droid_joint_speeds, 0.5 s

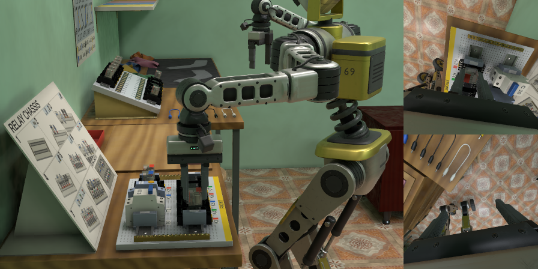R joints 82 56 -60 115 -84 113 -121, 384 -242 204, 0 0 -100, 0 -100 0, 110. L joints 94 132 -94 81 -92 89 76, 29 693 83, 0 0 -100, 79 61 0, 27. Torso joints 359. Base. Camera -574 1546 515, 54 -79 -28, -83 -56 -1

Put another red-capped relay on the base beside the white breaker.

[0.00, 0.00, 0.00, 0.00, 0.00, 0.00, 0.00, 0.00, 0.01, -0.01, -0.02, -0.01, 0.00, -0.02, 0.00, 1.00, 0.000, 0.000, 0.000, 0.000]
